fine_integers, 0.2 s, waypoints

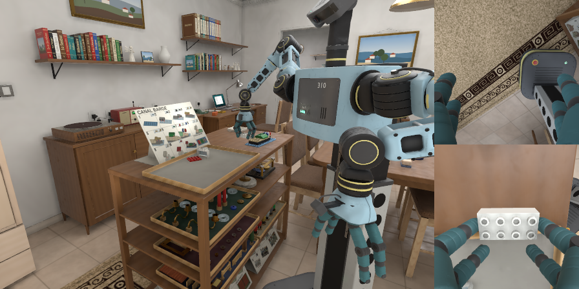R 129 -536 97, 0 0 -100, -57 82 0, 60, tips 19 -36 131, 19 40 131, -19 32 131, -19 -30 131. L 282 344 69, 0 0 -100, 0 -100 0, 112, tips 19 66 131, 19 -66 131, -19 -66 131, -19 66 131. Base. Camera 655 675 421, -28 -92 -27, -96 29 -2
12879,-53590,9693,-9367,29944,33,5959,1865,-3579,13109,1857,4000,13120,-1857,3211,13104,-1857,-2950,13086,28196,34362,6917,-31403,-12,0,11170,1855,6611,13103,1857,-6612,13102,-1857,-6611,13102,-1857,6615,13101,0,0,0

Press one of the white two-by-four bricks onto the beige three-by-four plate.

7956,-58449,9798,-9071,30182,-69,4467,1865,-3195,13089,1957,3413,13108,-1857,3372,13100,-1857,-3108,13077,28217,34359,6911,-31397,-9,5,11170,1855,6612,13104,1857,-6612,13102,-1857,-6611,13102,-1857,6616,13100,-2,2,-4
